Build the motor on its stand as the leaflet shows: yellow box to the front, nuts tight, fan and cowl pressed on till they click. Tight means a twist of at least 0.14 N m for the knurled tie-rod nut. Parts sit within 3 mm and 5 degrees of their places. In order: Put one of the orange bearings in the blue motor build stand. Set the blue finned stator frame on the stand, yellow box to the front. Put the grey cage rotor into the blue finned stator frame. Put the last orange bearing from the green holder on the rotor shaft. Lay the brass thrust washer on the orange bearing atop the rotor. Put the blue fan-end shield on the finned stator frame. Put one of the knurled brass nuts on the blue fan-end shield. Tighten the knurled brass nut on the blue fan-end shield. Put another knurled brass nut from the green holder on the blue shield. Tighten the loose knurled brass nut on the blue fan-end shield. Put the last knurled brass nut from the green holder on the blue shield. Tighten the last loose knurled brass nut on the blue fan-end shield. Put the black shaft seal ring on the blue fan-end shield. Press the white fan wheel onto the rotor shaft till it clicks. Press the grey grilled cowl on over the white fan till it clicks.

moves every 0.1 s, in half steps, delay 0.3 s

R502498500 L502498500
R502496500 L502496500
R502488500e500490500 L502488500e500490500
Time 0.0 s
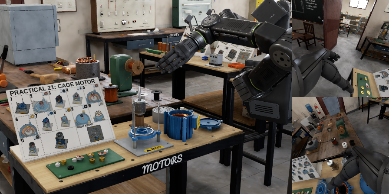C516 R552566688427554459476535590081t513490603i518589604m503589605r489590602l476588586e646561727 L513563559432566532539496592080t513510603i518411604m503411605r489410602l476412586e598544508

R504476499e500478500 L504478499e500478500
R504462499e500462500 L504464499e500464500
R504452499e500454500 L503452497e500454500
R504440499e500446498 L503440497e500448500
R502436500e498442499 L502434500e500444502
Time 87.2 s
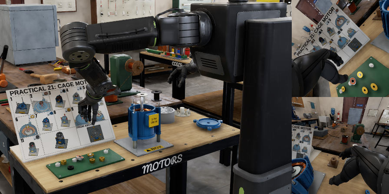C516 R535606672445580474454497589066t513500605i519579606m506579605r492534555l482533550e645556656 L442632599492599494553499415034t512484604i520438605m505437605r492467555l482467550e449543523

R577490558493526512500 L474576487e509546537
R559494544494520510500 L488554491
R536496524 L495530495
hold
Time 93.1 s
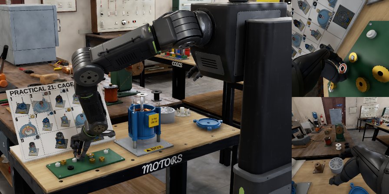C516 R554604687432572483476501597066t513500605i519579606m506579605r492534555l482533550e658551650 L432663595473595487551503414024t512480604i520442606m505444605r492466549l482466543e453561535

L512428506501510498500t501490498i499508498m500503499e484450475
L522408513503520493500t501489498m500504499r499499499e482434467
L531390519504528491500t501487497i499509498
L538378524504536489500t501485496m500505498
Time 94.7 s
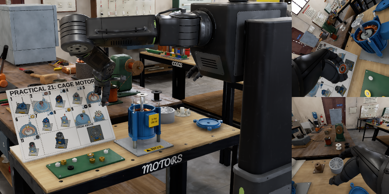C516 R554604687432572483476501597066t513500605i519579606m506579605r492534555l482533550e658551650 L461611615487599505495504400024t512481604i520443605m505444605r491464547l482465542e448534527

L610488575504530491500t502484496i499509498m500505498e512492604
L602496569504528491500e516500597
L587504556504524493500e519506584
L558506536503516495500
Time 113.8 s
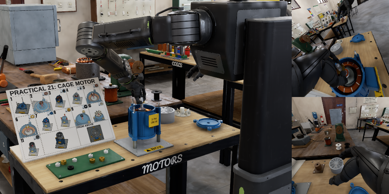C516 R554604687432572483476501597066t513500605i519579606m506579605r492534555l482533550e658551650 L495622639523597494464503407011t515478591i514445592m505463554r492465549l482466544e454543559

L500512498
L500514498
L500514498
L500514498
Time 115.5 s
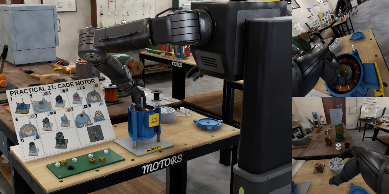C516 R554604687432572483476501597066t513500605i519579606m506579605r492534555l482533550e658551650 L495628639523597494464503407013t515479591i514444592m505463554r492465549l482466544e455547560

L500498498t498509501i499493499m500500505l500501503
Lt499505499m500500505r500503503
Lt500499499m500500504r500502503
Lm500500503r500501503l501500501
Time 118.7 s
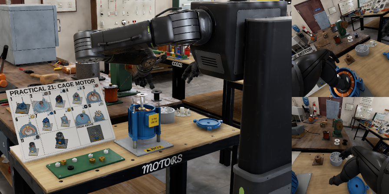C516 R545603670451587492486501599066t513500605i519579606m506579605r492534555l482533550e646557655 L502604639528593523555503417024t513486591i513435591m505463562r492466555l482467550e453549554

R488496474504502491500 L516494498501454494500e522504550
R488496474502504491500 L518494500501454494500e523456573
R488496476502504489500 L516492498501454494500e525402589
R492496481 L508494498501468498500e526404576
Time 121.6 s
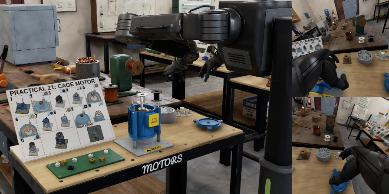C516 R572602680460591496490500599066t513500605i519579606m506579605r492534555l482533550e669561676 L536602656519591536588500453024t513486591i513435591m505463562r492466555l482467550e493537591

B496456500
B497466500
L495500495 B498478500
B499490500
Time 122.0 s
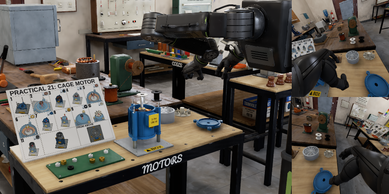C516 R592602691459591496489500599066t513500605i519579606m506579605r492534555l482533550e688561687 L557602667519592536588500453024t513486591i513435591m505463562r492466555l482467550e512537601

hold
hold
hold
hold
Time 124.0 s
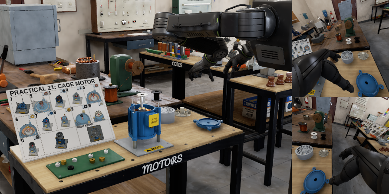C516 R598602695460591496489500599066t513500605i519579606m506579605r492534555l482533550e693561689 L563602671519591536588500453080t513510603i520411604m505412606r492466555l482467550e517537604

R495616515500472500500t500510500i500489500m500488500 L531614493500472500500t500488501i500513500m500511499e576506595
R496626517500470500500t500510500i500490500m500488500 L534622494500470502500i500511500m500511500e588520597
R497628515500470500500t500509500m500495500 L530616497500472500500t500495499i500511500m500512500e581540576
R497618513500472502500t500503500i500495500m500496500 L519580495500480500500t500496498i500512500m500512500
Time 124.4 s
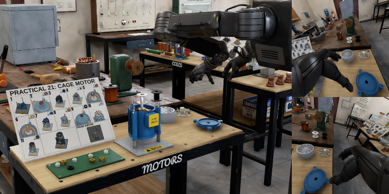C516 R598610695460591493483500599054t513505605i520572606m506571605r492534555l482533550e694563688 L565610670517591537591500459071t513503604i520420606m505419605r492466555l482467550e524538612

R497584507500478502500t500503500i500496500 L509540496t500491499i500509500m500510500
R498544500 Lt500489500i500505500m500505500
R500514498502496500500t501510498i499494499m500495499r500500499l500500499 L499502496t500498500m500501500
Rt500502500i500499500m500499500r500500501l500500501 Lt500495499i500504499m500504499r500500498l501500498
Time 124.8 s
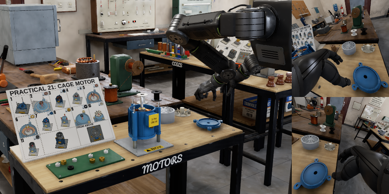C516 R597631699462591486466500594036t513514605i520563606m506563605r492534555l482533550e694568685 L570628670511591539596500473047t513494604i520435605m505434605r492466555l482467550e534544622

Ri500501500m500501500r500500501l500500501 Lt500497500i500501500m500501500r499500500l501500500
Li500501500m500501500
Rt500499500 L500480498i500498500r500500501e496480501
L498446499500500498500t500499500i500499500e495448503
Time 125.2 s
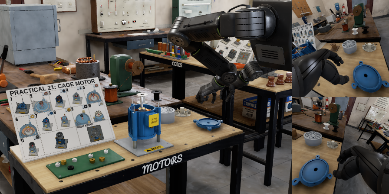C516 R597634699462591485463500593028t513519604i520560605m506560605r492534555l482533550e694569685 L570629670511591539596500474034t513486604i520440605m505439605r492466555l482467549e535544622

L498414500e493418504
L500398498e494406499
L501392498e499402496
L501392496e502400491
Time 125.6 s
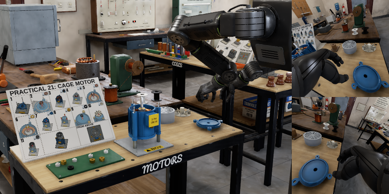C516 R597634699462591485463500593032t513517605i520561605m506561605r492534556l482533550e694569685 L569624670511591539596499473033t513484604i520439605m505439605r492467555l482467550e534537623

L501392496e501404485
L501392496e501408479
L501410496
L501444498
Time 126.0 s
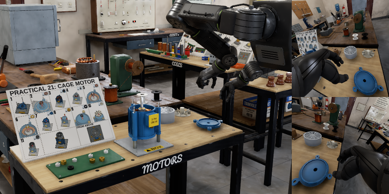C516 R597634699462591485463500593032t513517605i520561605m506562605r492534556l482533550e694569685 L570607670512591539596499474032t513484604i520438605m505439605r492467555l482467550e533521621

hold
L500494498500500502500
hold
hold
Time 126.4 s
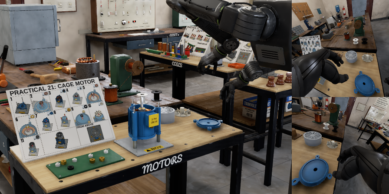C516 R597634699462591485463500593032t513517605i520561605m506562605r492534556l482533550e694569685 L570593670512591539596499473032t513484604i520438605m505439605r492467555l482467550e533511618

L501498498
L504498501500506500500
L515496511502516500500
L532494523504534499500
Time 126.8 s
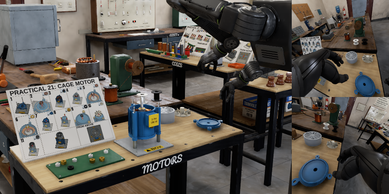C516 R597634699462591485463500593032t513517605i520561605m506562605r492534556l482533550e694569685 L570593670511592539596500473032t513484604i520438605m505439605r492467555l482467550e533511619

L553488535509556502500
L578482543512580506500
L601476546517604512500
L624468539522626524500
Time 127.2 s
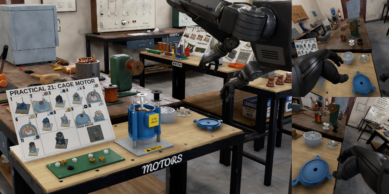C516 R597634699462591485463500593032t513517605i520561605m506562605r492534556l482533550e694569685 L575592674517591538591500458032t513484604i520438605m505439605r492467555l482467550e534511619

L640464521529646536500
L651464496538666551500
L651470463548680565500
L639484429561694578500
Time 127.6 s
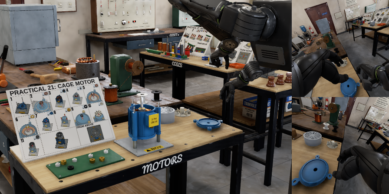C516 R597634699462591485463500593032t513517605i520561605m506562605r492534556l482533550e694569685 L594588681530590531544516412032t513484604i520438605m505439605r492467555l483467550e536509620

L614504398572704590500
L578528377584710597500
L533550369591716602500
L488566378593718601500
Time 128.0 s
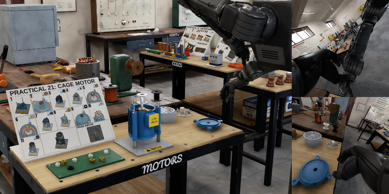C516 R597634699462591485463500593032t513517605i520561605m506562605r492534556l482533550e694569685 L618584672522593531435538434032t513484604i520438605m505439605r492467555l483467550e539506621

L443576398591720602500
L406576430585716601500e510500508
L379566466575710604500e514498509
L363548501566698606500e514496509
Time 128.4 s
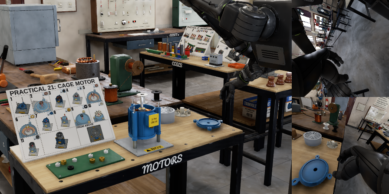C516 R597634699462591485463500593032t513517605i520561605m506562605r492534556l482533550e694569685 L620594653524581554418487555032t513484604i520438605m505439605r492467555l483467550e540505622

L360526533554680607500e519496510
L367502554543660607500e519494510
L382480566533638605500e519494510
L399464571527616598500e521494510
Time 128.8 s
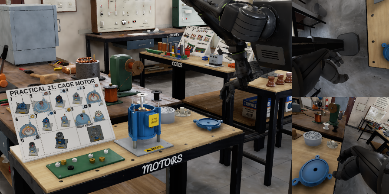C516 R597634699462591485463500593032t513517605i520561605m506562605r492534556l482533550e694569685 L600603650541578548533438572032t513484604i520438605m505439605r492467555l483467550e542505623

L419454568521592590500e516496509
L438452560518570576500e514498507
L456456547514552562500e510500506
L470466532510534545500e507500504
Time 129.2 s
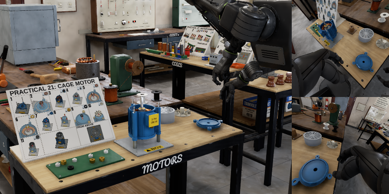C516 R597634699462591485463500593032t513517605i520561605m506562605r492534556l482533550e694569685 L581599661524590537594469512032t513484604i520438605m505439605r492467555l483467550e544504624

L483478516508520527500e507502504
hold
hold
hold
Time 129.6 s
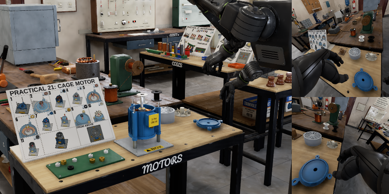C516 R597634699462591485463500593032t513517605i520561605m506562605r492534556l482533550e694569685 L574593668507592539599498487032t513484604i520438605m505439605r492467555l483467550e546503624

L500540498e517522519
L500580498e511560530
L500612498e504598536
L499618496e490622527
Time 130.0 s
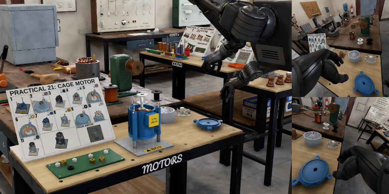C516 R597634699462591485463500593032t513517605i520561605m506562605r492534556l482533550e694569685 L574594669506591540599500486032t513484604i520438605m505439605r492467555l483467550e546504625

L499620496e486628518
L499622494e491626512
L499622494e497626503
L499622494e501624496
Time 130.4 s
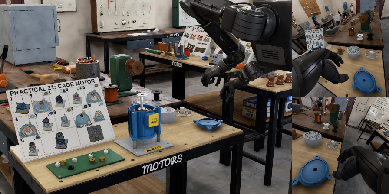C516 R597634699462591485463500593032t513517605i520561605m506562605r492534556l482533550e694569685 L574613669506591540599500486032t513484604i520438605m505439605r492467555l483467550e546522630

L499622496e503624487
L499622496e508624480
L499622496e515618476
L499616494e515614468
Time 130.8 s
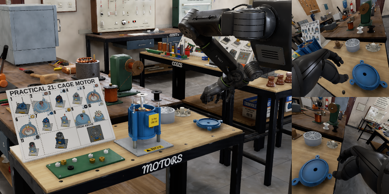C516 R597634699462591485463500593032t513517605i520561605m506562605r492534556l482533550e694569685 L574634669506591540599500486032t513484604i520438605m505439605r492467555l483467550e546542630

L499582494e510584471
hold
hold
L499502496500500500500
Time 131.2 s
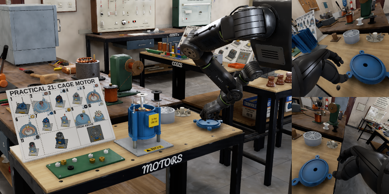C516 R597634699462591485463500593032t513517605i520561605m506562605r492534556l482533550e694569685 L574654669506591540599500486032t513484604i520438605m505439605r492467555l483467550e549561626

hold
hold
R499458496
R499418496
R500386498e516446523
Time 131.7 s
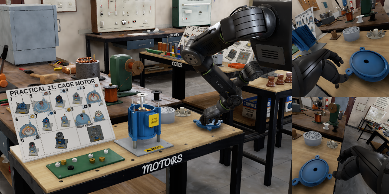C516 R597634699462591485463500593032t513517605i520561605m506562605r492534556l482533550e694569685 L574655669506591540599500486032t513484604i520438605m505439605r492467555l483467550e549563625

R500378498e514442524
R500376498e511440522
R500376498
R500374498
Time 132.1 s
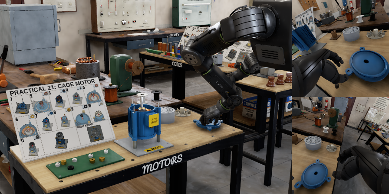C516 R597619699462591486464499593032t513517605i520561605m506562605r492534556l482533550e696562688 L574655669506591540599500486032t513484604i520438605m505439605r492467555l483467550e549563625

R499382496
R499416496
R499456496
hold
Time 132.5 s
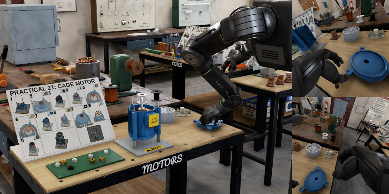C516 R597598699462591486464499593032t513517605i520561605m506562605r492534556l482533550e698553690 L574655669506591540599500486032t513484604i520438605m505439605r492467555l483467550e549563625

hold
hold
hold
hold
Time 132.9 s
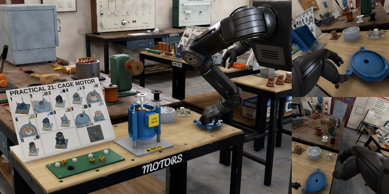C516 R597593699462591485463500593032t513517605i520561605m506562605r492534556l482533550e698551691 L574655669506591540599500486032t513484604i520438605m505439605r492467555l483467550e549563625

R499498496
R499496496
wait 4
R500500500500496500500
R499500504500488500500e507504496
R500500508500484500500e509508494
R499498506e507510494
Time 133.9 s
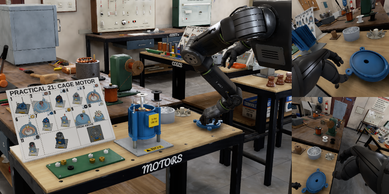C516 R597593699462591485463500593032t513517605i520561605m506562605r492534556l482533550e698551691 L574655669506591540599500486032t513484604i520438605m505439605r492467555l483467550e549563625

hold
hold
hold
R499540496
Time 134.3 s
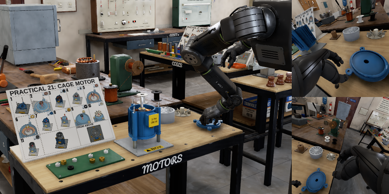C516 R597593700463591482457500590032t513517605i520561605m506562605r492534556l482533550e699552690 L574655669506591540599500486032t513484604i520438605m505439605r492467555l483467550e549563625

R499580496
R500612498
R501620498
R501620496
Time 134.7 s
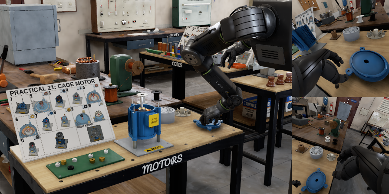C516 R597596700463591482456500590032t513517605i520561605m506562605r492534556l482533550e699554689 L574655669506591540599500486032t513484604i520438605m505439605r492467555l483467550e549563625

R501622496e484550483
R499622496
R499622496
R499622496
